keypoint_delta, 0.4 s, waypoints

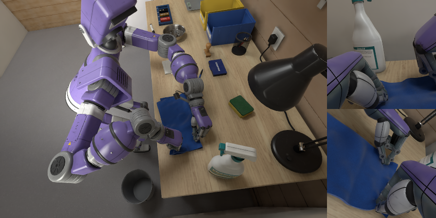R -34 646 214, -13 98 -14, 99 14 2, 0, tips 13 43 125, 16 54 126, 6 44 74, -10 40 65. L 73 656 246, -22 83 -52, -52 34 78, 0, tips 16 -45 123, 17 -53 126, 7 -45 63, -10 -43 56. Camera 672, -8 85 52, 100 10 0

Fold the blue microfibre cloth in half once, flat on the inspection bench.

R501494499t502502499i500497499m500500500r500500500 L501496500500500501500500501t503472484i507532482m500500500r500501501
